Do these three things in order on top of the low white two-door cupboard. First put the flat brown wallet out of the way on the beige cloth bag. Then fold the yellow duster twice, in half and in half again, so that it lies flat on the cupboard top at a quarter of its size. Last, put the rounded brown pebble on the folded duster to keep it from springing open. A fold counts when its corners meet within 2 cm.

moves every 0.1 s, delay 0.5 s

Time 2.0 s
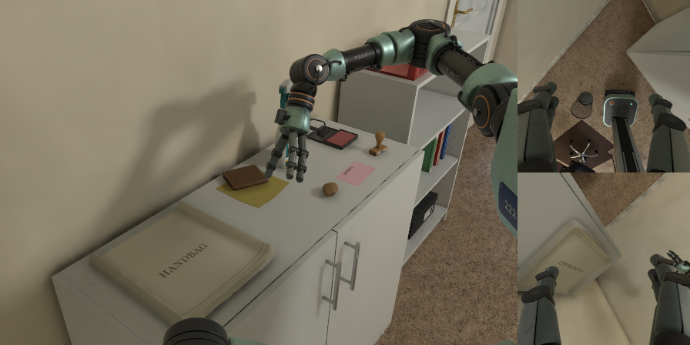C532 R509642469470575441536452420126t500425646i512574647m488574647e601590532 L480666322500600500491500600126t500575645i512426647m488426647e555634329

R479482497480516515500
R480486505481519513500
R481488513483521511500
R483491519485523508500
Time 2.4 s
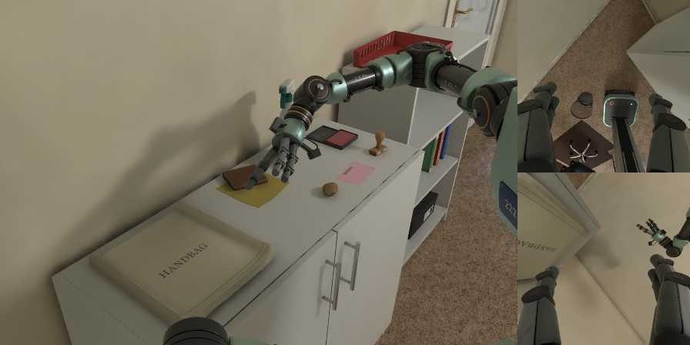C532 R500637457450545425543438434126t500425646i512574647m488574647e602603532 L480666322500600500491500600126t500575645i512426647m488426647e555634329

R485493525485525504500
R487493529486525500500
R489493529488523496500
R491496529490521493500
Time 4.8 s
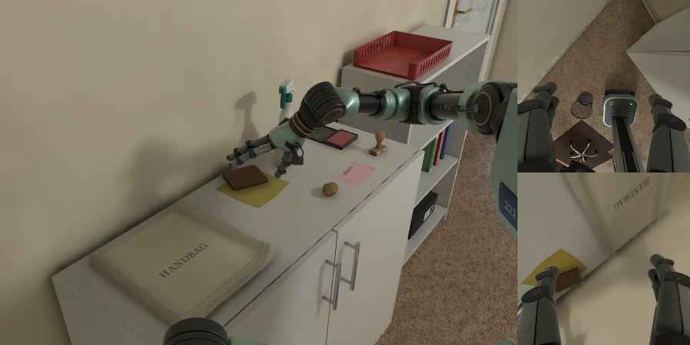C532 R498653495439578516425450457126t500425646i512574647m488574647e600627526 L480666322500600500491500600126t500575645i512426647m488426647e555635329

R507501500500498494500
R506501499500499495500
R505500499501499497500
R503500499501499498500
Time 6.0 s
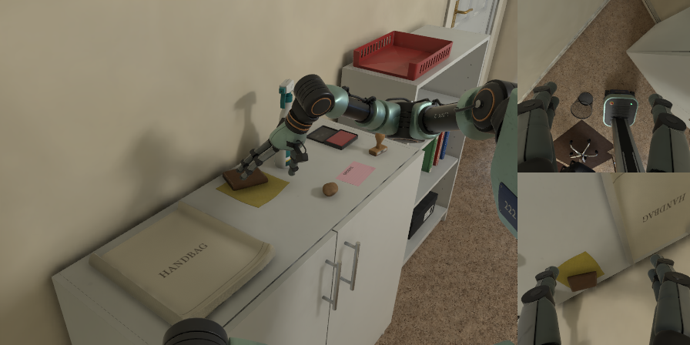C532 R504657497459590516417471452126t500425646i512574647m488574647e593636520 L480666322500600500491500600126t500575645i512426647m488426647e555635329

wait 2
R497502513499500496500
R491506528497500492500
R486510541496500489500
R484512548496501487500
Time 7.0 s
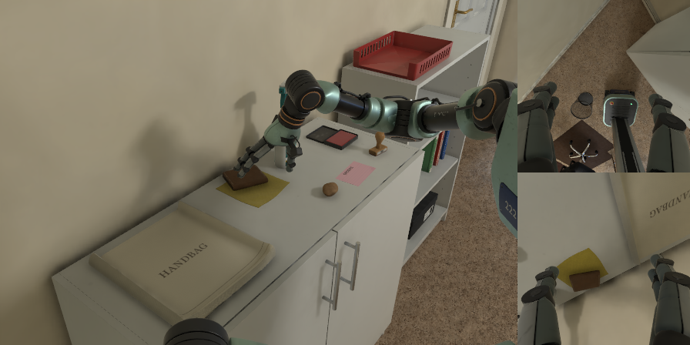C532 R502659505466593513415476453126t500425646i512574647m488574647e592635520 L480666322500600500491500600126t500575645i512426647m488426647e555635329

R495504517500500495500 L502499499
hold
hold
hold
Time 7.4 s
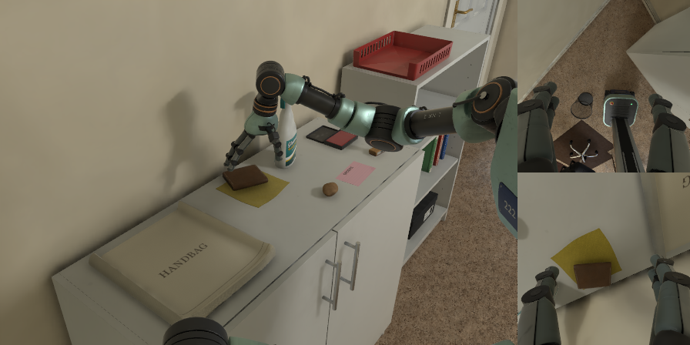C532 R495665525485599506411490455126t500425646i512574647m488574647e579637513 L480666322500600500491500600126t500575645i512426647m488426647e555635329

R500504506
R498512514501501499500
R496520523502502499500
R494525530503502498500
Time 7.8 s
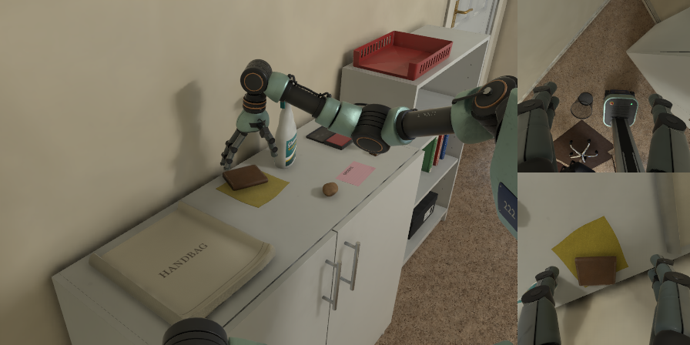C532 R493667531492600505411495455126t500425646i512574647m488574647e571635508 L480666322500600500491500600126t500575645i512426647m488426647e555635329

R494527531503502498500
R495528528
R498526516502501499500
R500524506
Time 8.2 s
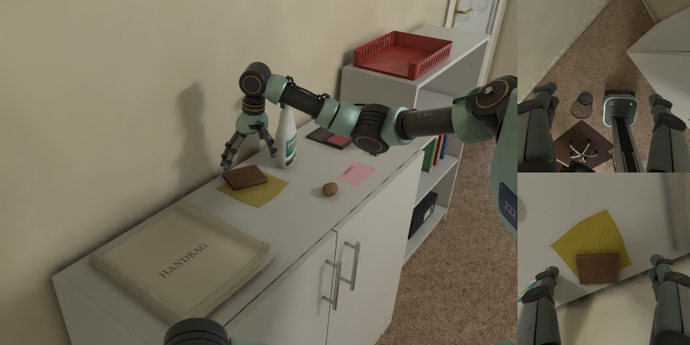C532 R492670536493600506410496456126t500425646i512574647m488574647e570634508 L480666322500600500491500600126t500575645i512426647m488426647e555635329

R501521501
R501516500
R502508499
hold
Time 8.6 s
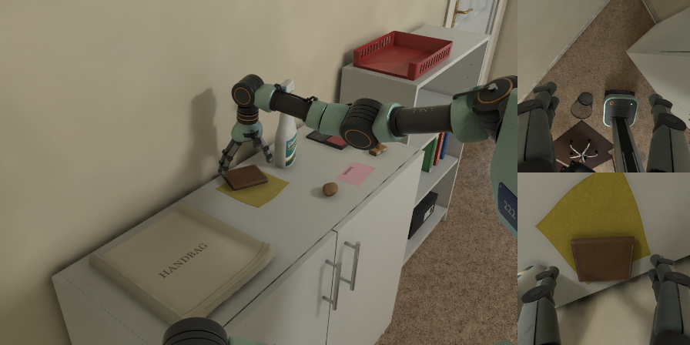C532 R489683548496600508409500458126t500425646i512574647m488574647e563629504 L480666322500600500491500600126t500575645i512426647m488426647e555635329

hold
hold
hold
hold
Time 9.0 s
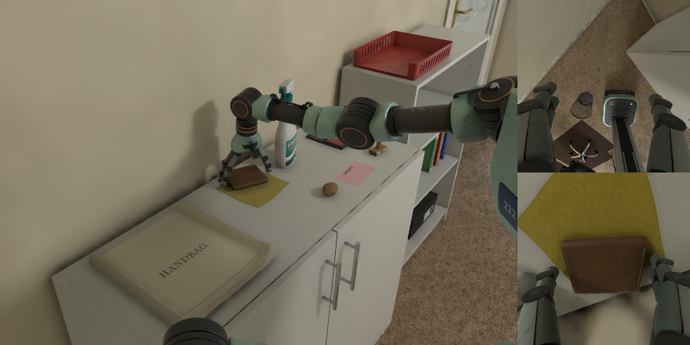C532 R489691549496600509409501458126t500425646i512574647m488574647e559628502 L480666322500600500491500600126t500575645i512426647m488426647e555635329

hold
R502498498
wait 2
Rt500504500i500496500m500496500
Rt500512500i500488500m500488500
Rt500512500i500489500m500489500
Rt500510499i500490499m500489499
Rt500506500i500496500m500496500
Rt500499501i500499500m500499500
Rt500508503i500492502m500492502
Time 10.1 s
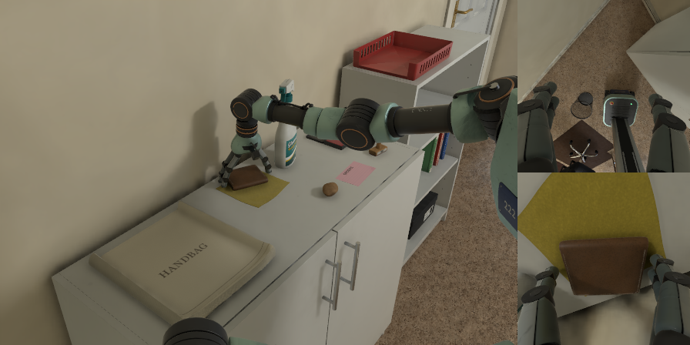C532 R489692549496599510409500458126t500426646i512573647m488573647e560628502 L480666322500600500491500600126t500575645i512426647m488426647e555635329

Rt500518503i500485502m500485502
Rt500521503i500483502m500483502
Rt500523502i500481501m500481501
Rt500523501
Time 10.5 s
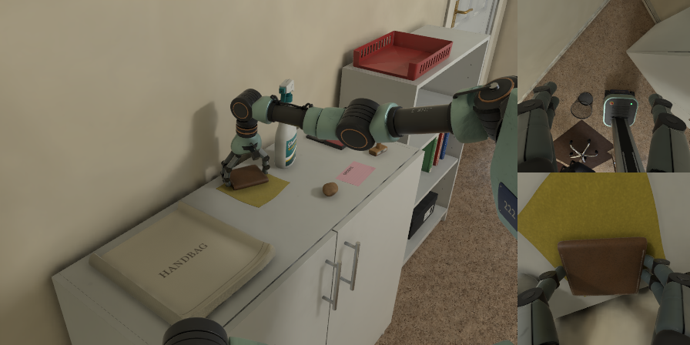C532 R489692549496599510409501458107t500437646i512561646m488561646e560628502 L480666322500600500491500600126t500575645i512426647m488426647e555635329

Rt500523500m500481500
Rt500521500m500483500
R503497498t500519501i500484501m500484501
R504488498t500516501i500486501m500486501
R505478497t500514501i500488501m500488501
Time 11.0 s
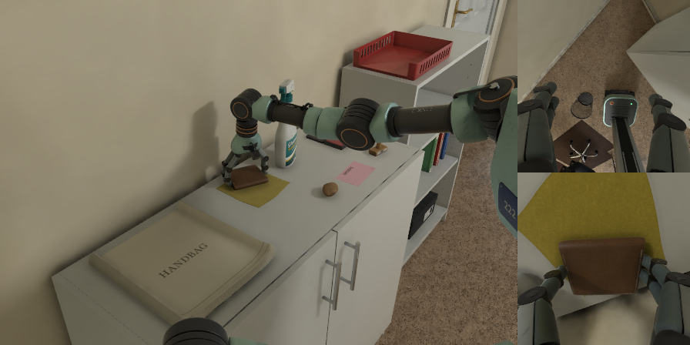C532 R489691549496599510409501458101t500440647i512558647m488558647e559628502 L480666322500600500491500600126t500575645i512426647m488426647e555635329

R504466493500500501500t500512501i500490501m500490501
R504461485t500511501i500491500m500491501
R498469470t500511502i500492501m500492501
R491483455t500510502i500493501m500493501
R486493445
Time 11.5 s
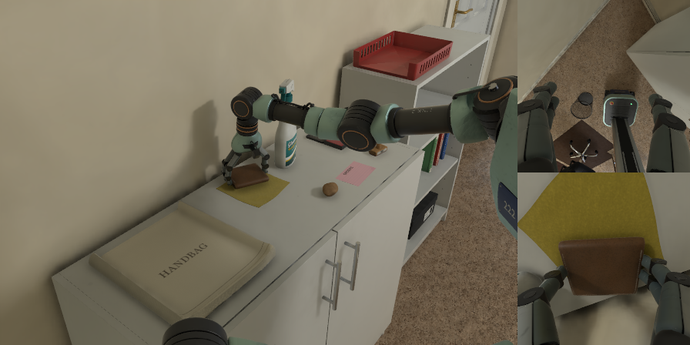C532 R489689549496599510409501458101t500439646i512557647m488557647e561629502 L480666322500600500491500600126t500575645i512426647m488426647e555635329

R485497442i500493501m500493501
R486499443t500511502i500492501m500492501
R486499444t500512502m500491501
R485498444t500513501i500491501
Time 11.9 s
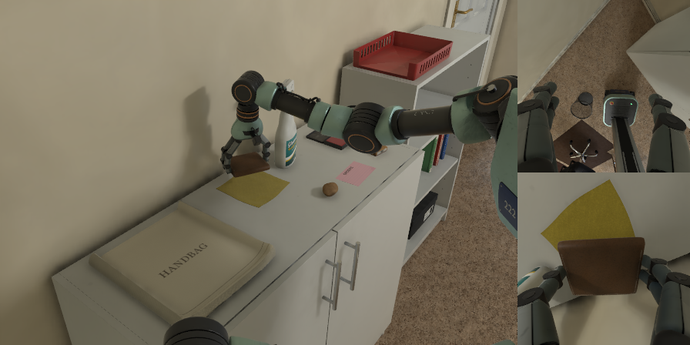C532 R489676540495599510409500458103t500438646i512558647m488558647e564632504 L481666322500600500491500600126t500575645i512426647m488426647e555635329

R485498442i500490501m500490501
R485498442t500514501
R485499442
R485499444t500513502
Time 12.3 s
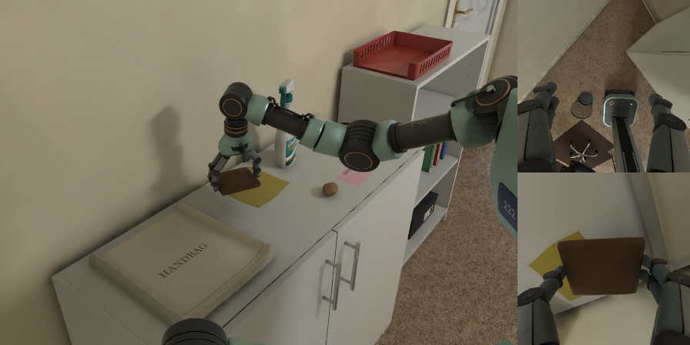C532 R482676516496599510409500458103t500438646i512558647m488558647e560639494 L480666322500600500491500600126t500575645i512426647m488426647e555635329

R485499444t500512502
R486500447
R487502451
R490510465
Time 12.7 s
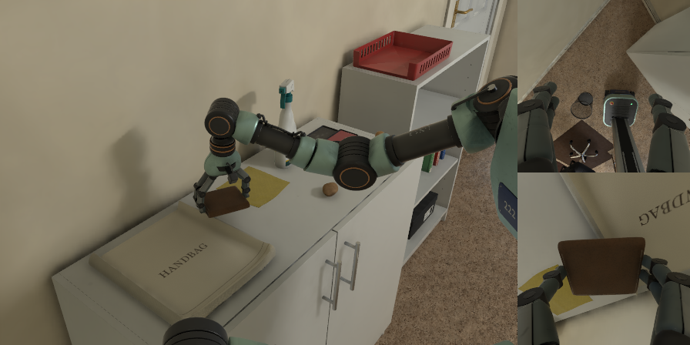C532 R475676492496599510409500458102t500438646i512558647m488558647e554641479 L480666322500600500491500600126t500575645i512426647m488426647e555635329

R492517481
R494523493
R496524498
R498522500
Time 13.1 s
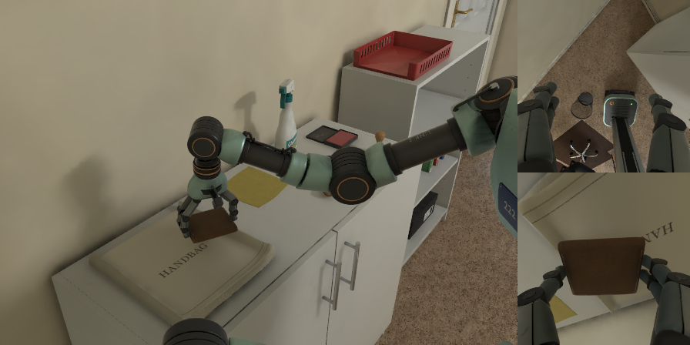C532 R468676469496599510409500458103t500438646i512558647m488558647e548640463 L480666322500600500491500600126t500575645i512426647m488426647e555635329

R500517500
R501508500
hold
hold
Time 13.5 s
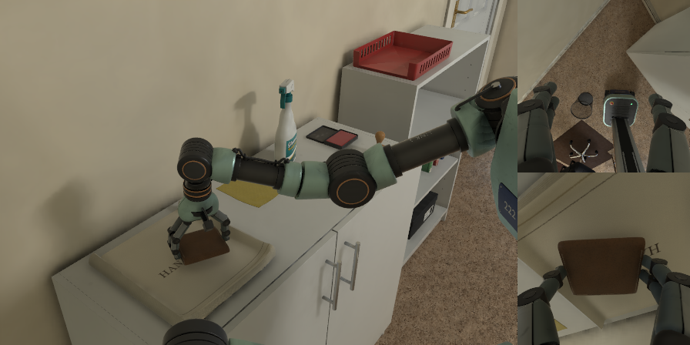C532 R463686461496599510409500458103t500438646i512558647m488558647e546636456 L480666322500600500491500600126t500575645i512426647m488426647e555635329

hold
hold
hold
R502499502
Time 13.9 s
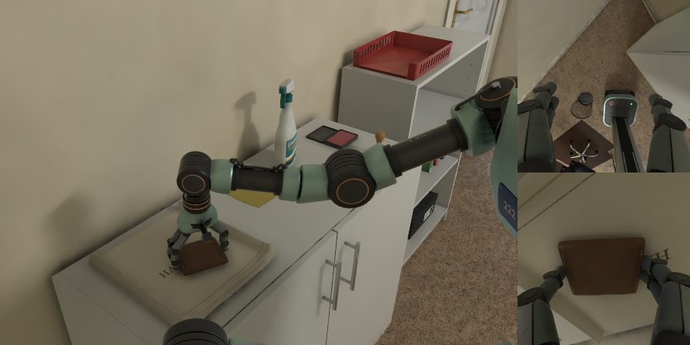C532 R463691461496599509409500458103t500438646i512558647m488558647e546636456 L480666322500600500491500600126t500575645i512426647m488426647e555635329

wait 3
Rt500511501i500492501m500492501
Rt500505502i500498502m500498502
Rt500498502i500507501m500507501
Rt500490500i500511500m500511500
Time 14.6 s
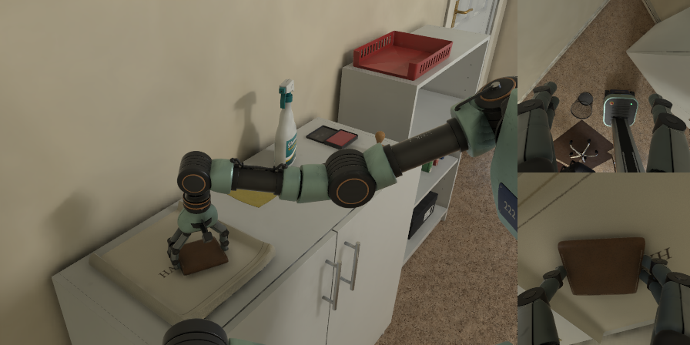C532 R463691462496599509409500458103t500438646i512558647m488558647e546637456 L480666322500600500491500600126t500575645i512426647m488426647e555635329

Ri500508500m500508500
Ri500508499m500508499
Rt500496499i500505499m500505499
Rt500496499
hold
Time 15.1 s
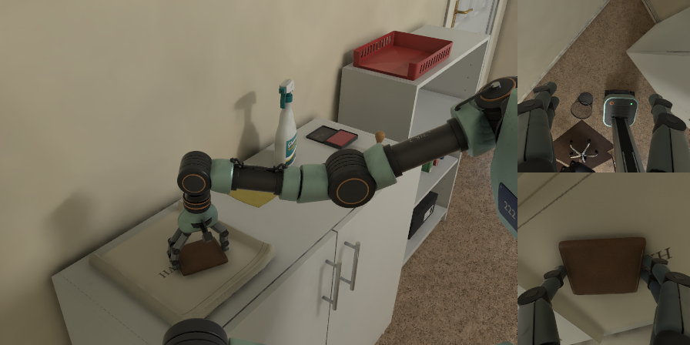C532 R463691462496599509409500458109t500436648i512563648m488563648e546637456 L480666322500600500491500600126t500575645i512426647m488426647e555635329

R502497500m500501500 L502497500
R502492500i500501500e498489499 L502492500e499491500
R502485500e498481499 L501485500e499483500
R502477500e498475499 L501478500e498476500
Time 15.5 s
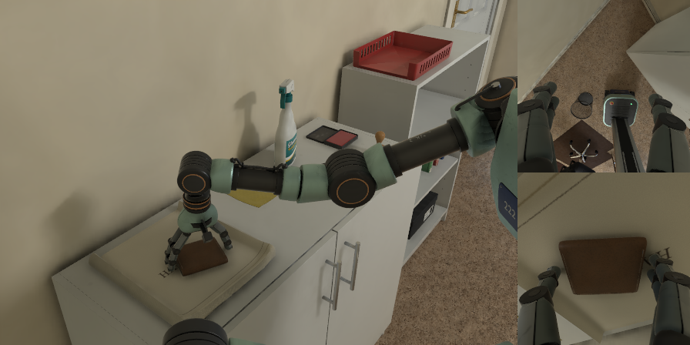C532 R463691462496599509409500458126t500427646i512573647m488573647e546637456 L480666322500600500491500600126t500575645i512426647m488426647e555635329

R503473500e498475499 L502473500e498474500
R502473500e498474499 L502473500e498474500
R502476500e497474499 L502476500e498475500
R502477500e498474499 L501478500e499476500
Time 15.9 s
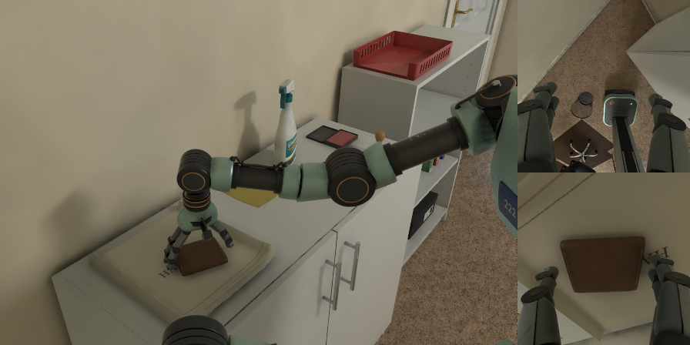C532 R463689462496599509409500458126t500425645i512574647m488574647e546636456 L480664322500600500491500600126t500575645i512426647m488426647e555634329

R502477500e498474499 L501477500e499476500
R502478500e498475499 L502479500e499477500
R502478500e498475499 L502479500e499477500
R502478500e498475499 L502479500e499476500
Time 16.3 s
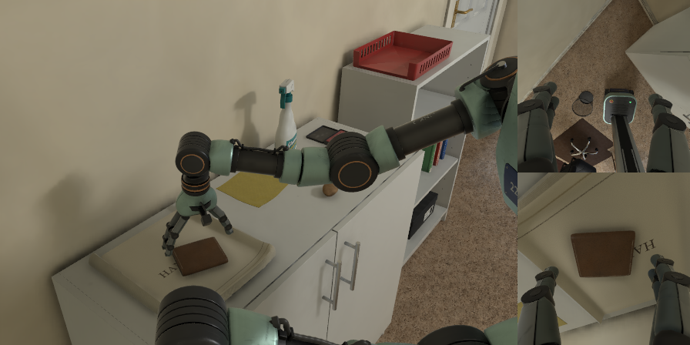C532 R463677462496599509409500458126t500424645i512574647m488574647e546624456 L480652322500600500491500600126t500575645i512426647m488426647e555622329

R502478500e498474499 L501478500e499476500
R502480500e498474499 L501480500e499477500
R502486500e498478499 L502486500e500481500
hold
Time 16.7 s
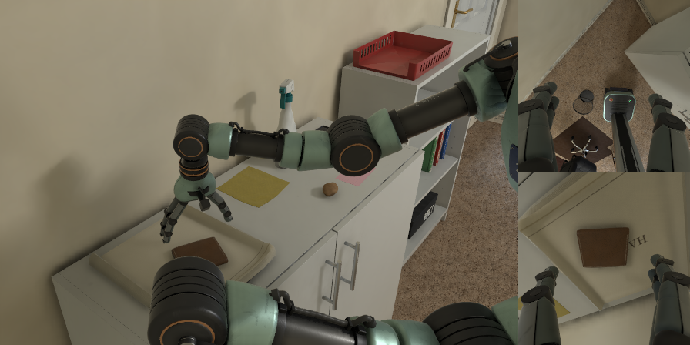C532 R463669462496599509409500458126t500424645i512574647m488574647e546617456 L480644322500600500491500600126t500575645i512426647m488426647e555615329

hold
hold
hold
hold
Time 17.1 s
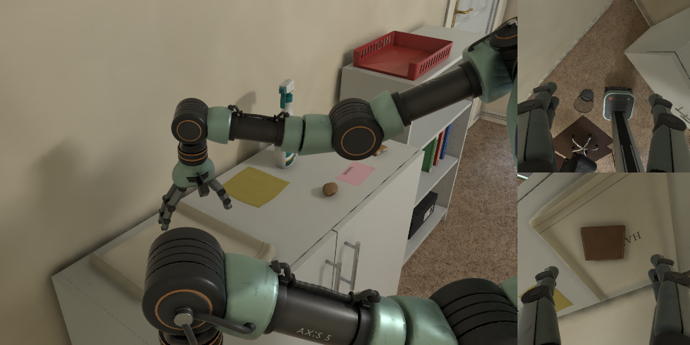C532 R463661462496599509409500458126t500424645i512574647m488574647e546608456 L480636322500600500491500600126t500575645i512426647m488426647e555606329

R507500513500505500500t500505500i500495500m500495500
R513504527499512501500t500512500i500488500m500488500
R516507538498516501500t500512500i500489500m500489500
R517508542498517501500t500510499i500490499m500490499
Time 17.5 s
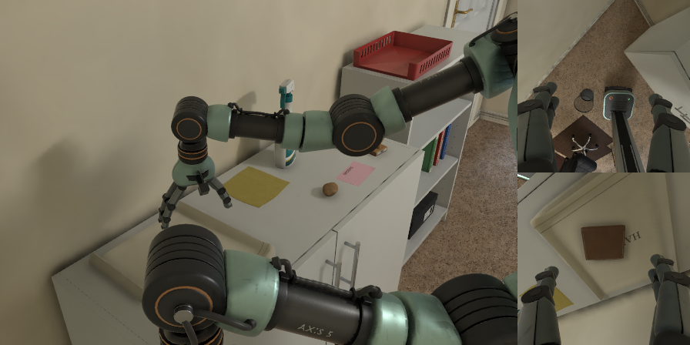C532 R463661462496599509409500458126t500424645i512574647m488574647e546606456 L480636322500600500491500600126t500575645i512426647m488426647e555604329

R518508544498518501500t500500501i500499500m500499500
R518509541498518501500t500507502i500494501m500494501
R517509542498518500500t500499500i500498500m500498500
R517508541498518500500t500501499
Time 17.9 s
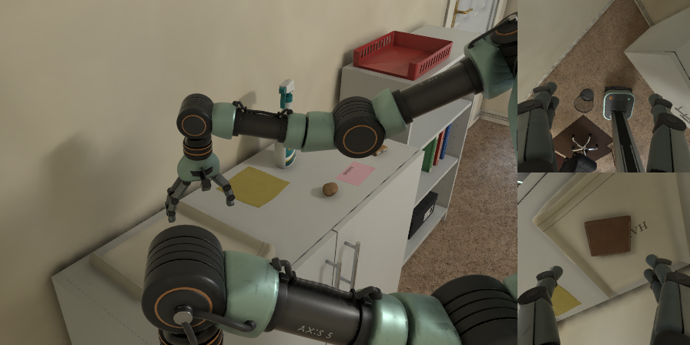C532 R466662469496600509405499469114t500433646i512565647m488565647e548609460 L480636322500600500491500600126t500575645i512426647m488426647e555604329

R517507543499519501500t500500499
R517508542499518501500t500510501i500493501m500493501
R518508543498518501500t500502500i500499500m500499500
R518508541498518501500t500499499i500502499m500502499
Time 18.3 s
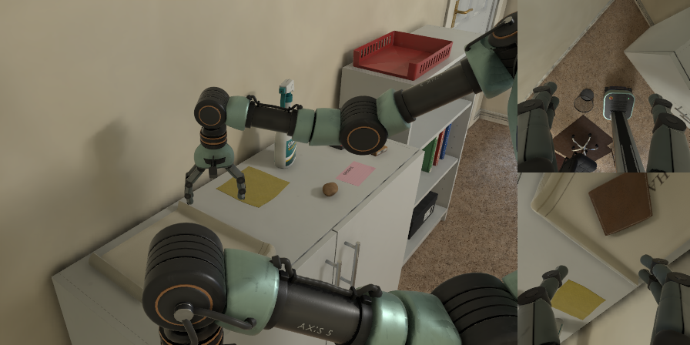C532 R473667488497600507400497495101t500440647i512558647m488558647e553614472 L480636322500600500491500600126t500575645i512426647m488426647e555604329

R518508542499518501500t500496499i500504499m500504499
R517508540499518501500
R517508540498518501500
R516507539498517501500
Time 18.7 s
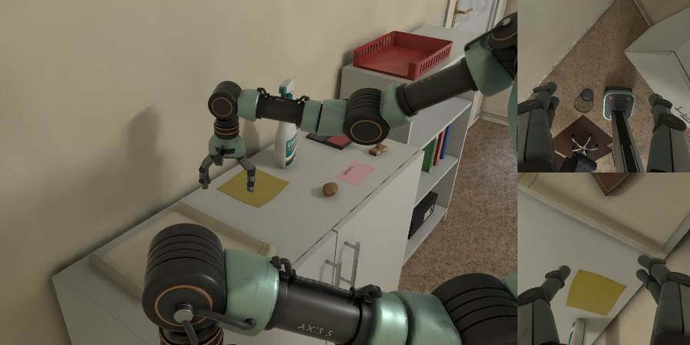C532 R479671506498600505402497522093t500444647i512555647m488554647e558614483 L480636322500600500491500600126t500575645i512426647m488426647e555604329

R514505531499514501500
R510503521500510501500
R506501510
R503499502
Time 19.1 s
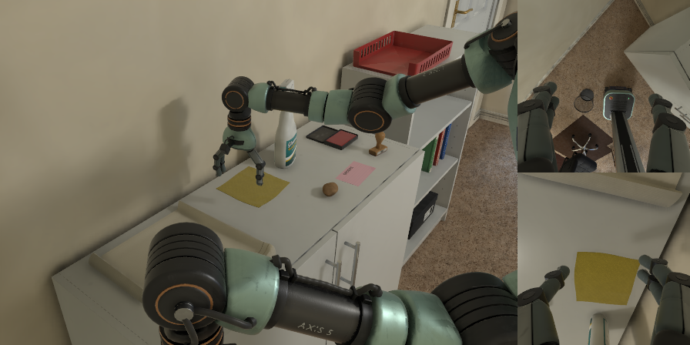C532 R487675526498600503414497550099t500441646i512558647m488558647e563611495 L480636322500600500491500600126t500575645i512426647m488426647e555604329

R502498499500500500500 L501499498
hold
hold
hold
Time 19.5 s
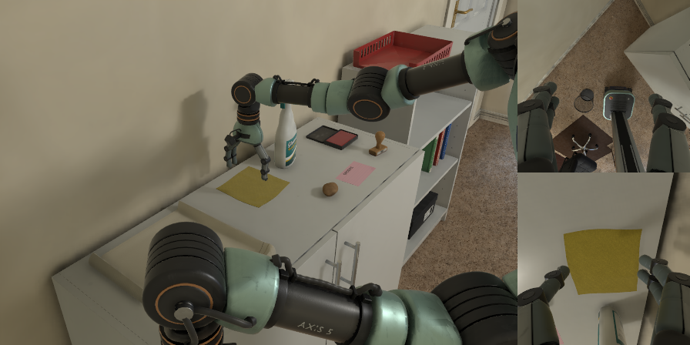C532 R491678536497600502422497563099t500441646i512558647m488558647e563608498 L480636323500600500491500600126t500575645i512426647m488426647e555604329

hold
R502498498
R502497497
hold
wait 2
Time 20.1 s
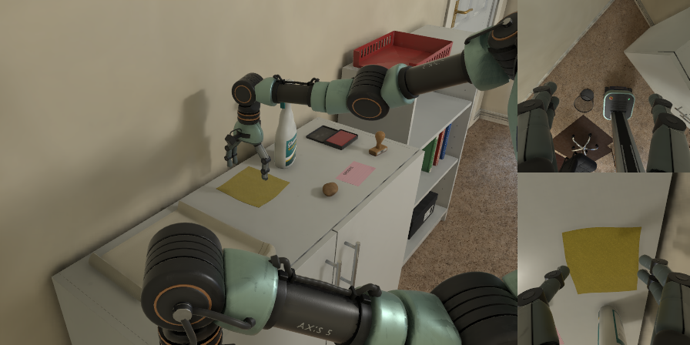C532 R491678536497600502422497563099t500441646i512558647m488558647e563607498 L480636322500600500491500600126t500575645i512426647m488426647e555604329

R507502498t500510500i500491500m500492500
R513506498500499500500t500504500i500498500m500498500
R516509498500499499500t500510500i500493501m500493501
R516509499500499499500t500503500i500495500m500495500
R516509498499498499500t500505500 L502499499
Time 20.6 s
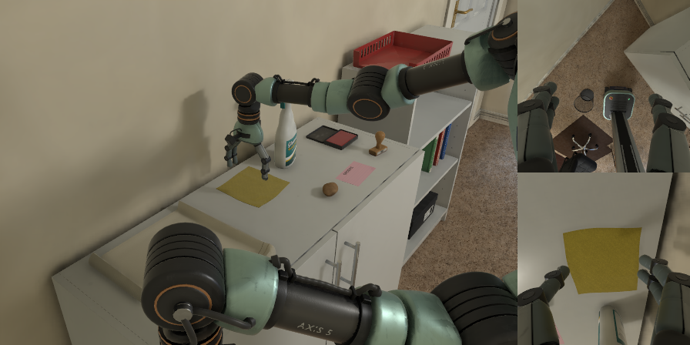C532 R491678536497600502422497563099t500441646i512558647m488558647e563608498 L480636322500600500491500600126t500575645i512426647m488426647e555604329

R516509498t500499500i500496500m500496500
R516510498t500501500i500497500m500497500
R514510498500499500500t500501500
R510509499t500502500i500497500m500497500
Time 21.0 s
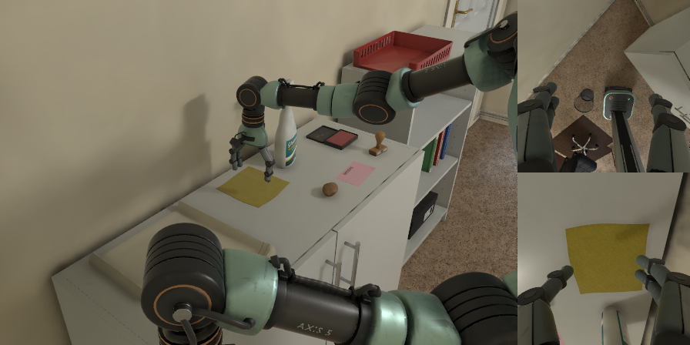C532 R495680536498600502422497562088t500448646i512553647m488553647e568611500 L480636322500600500491500600126t500575645i512426647m488426647e555604329

R506509499t500511500i500491500m500491500
R503510498t500501500i500498500m500498500
R502510498i500502500m500502500
R501507499
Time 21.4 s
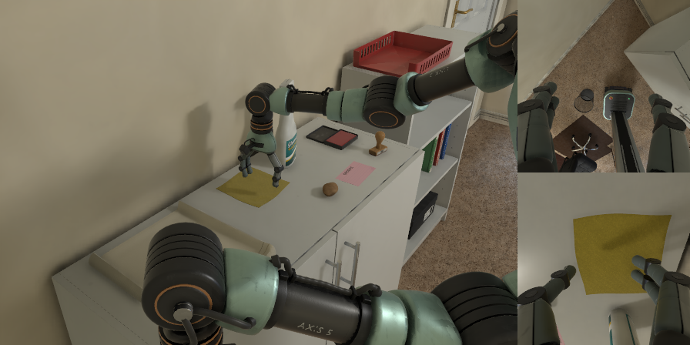C532 R501685535499600501420499560080t500450646i512547647m488548647e574615502 L480636322500600500491500600126t500575645i512426647m488426647e555604329

R502505499
hold
hold
hold
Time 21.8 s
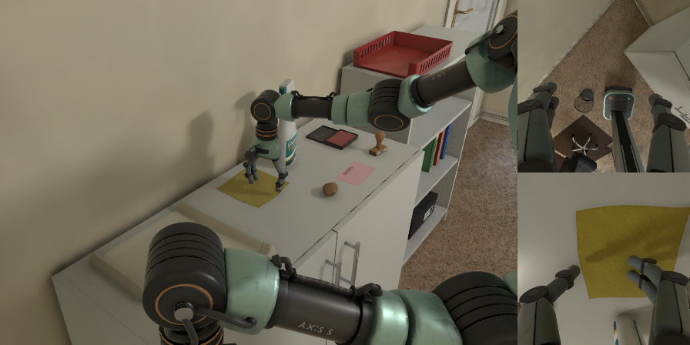C532 R503690535499600501420499560067t500457646i512542647m488542647e576617502 L480636322500600500491500600126t500575645i512426647m488426647e555604329

R501499499
hold
hold
R502500499i500501500
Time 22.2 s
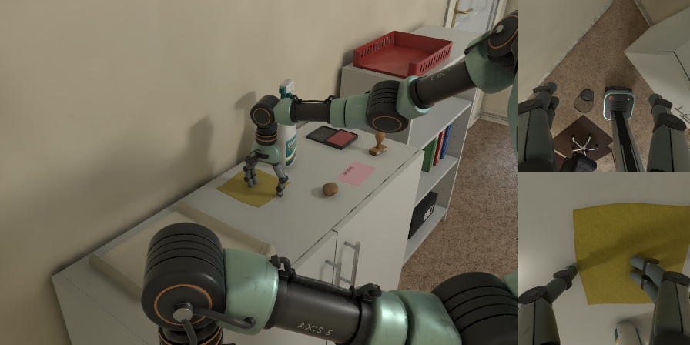C532 R503693535499600501420499560075t500453646i512545647m488546647e575617501 L480636322500600500491500600126t500575645i512426647m488426647e555604329

R501501499
hold
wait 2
R505501493499498499500m500501500
R510500486500497499500
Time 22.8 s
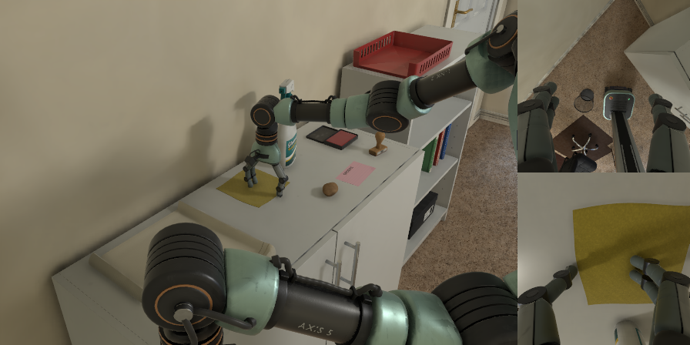C532 R503693535499600501420498560075t500453646i512545647m488546647e575617501 L480636322500600500491500600126t500575645i512426647m488426647e555604329

R515500480500496500500
R517500477499495500500
R519499476499494499500
R520499477500494499500m500499500
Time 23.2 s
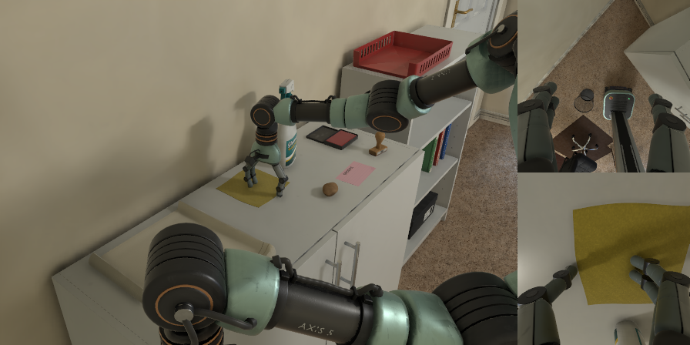C532 R503693535499600501420498560076t500453646i512546647m488546647e574617501 L480636322500600500491500600126t500575645i512426647m488426647e555604329

R520499479500494500500i500499500
R521499480499494500500
R523499481499495500500
R524499483500495500500
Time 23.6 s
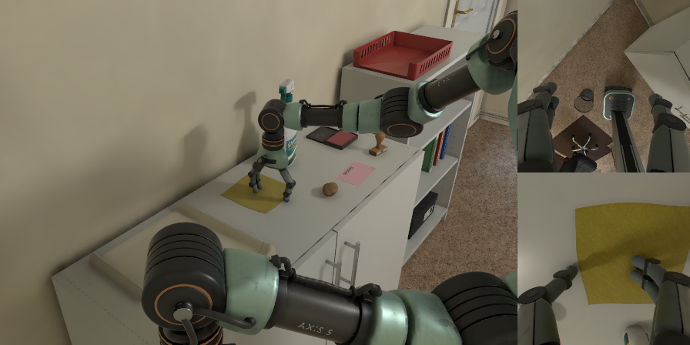C532 R508693527499600501416499554077t500453646i512547647m488547647e583622503 L480636322500600500491500600126t500575645i512426647m488426647e555604329

R521499485500495499500i500498500
R516499488499496499500
R510499493i500499500
hold
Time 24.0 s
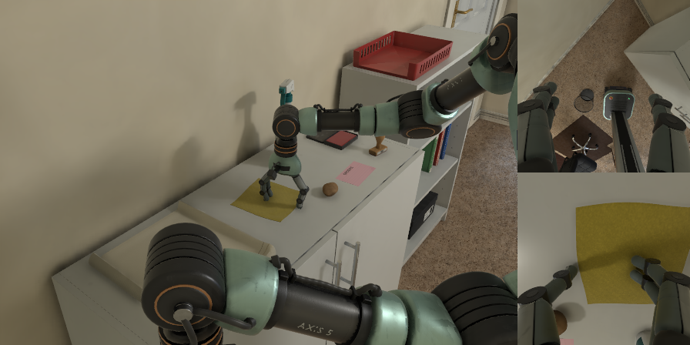C532 R516693518499600501411499546077t500453646i512547647m488546647e594624505 L480636322500600500491500600126t500575645i512426647m488426647e555604329

hold
hold
R498493501t500506494i500491491m500492492
R493489503t500510489i500488486m500488487
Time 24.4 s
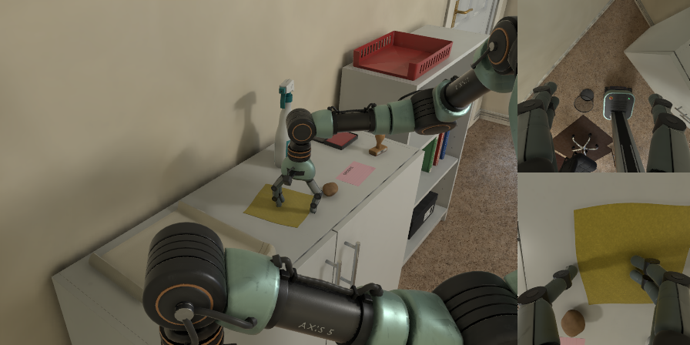C532 R524693513499600501409499541076t500453646i512546647m488546647e603624509 L480636322500600500491500600126t500575645i512426647m488426647e555604329

R486491506t500511487i500488486m500487486
R480496508t500511489i500490492m500489491
R478498509t500508494i500490497m500490496
R477499510t500505497i500494499m500491499
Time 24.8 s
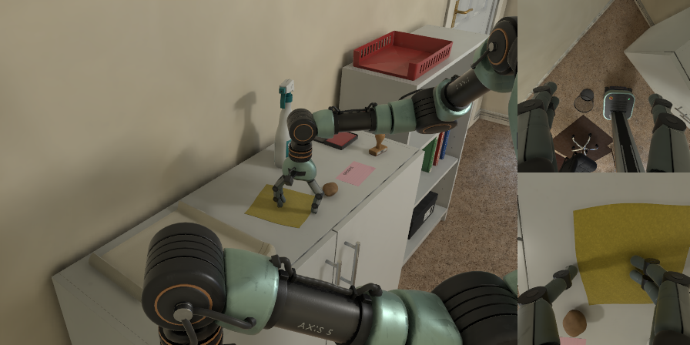C532 R524693513499600500409499541075t500453646i512545646m488546646e604624509 L480636322500600500491500600126t500575645i512426647m488426647e555604329

R477499510t500503499i500494499
R478499509t500505500i500495500m500495500
R478498509t500508500i500496500
R478499509t500504499i500500499m500499499
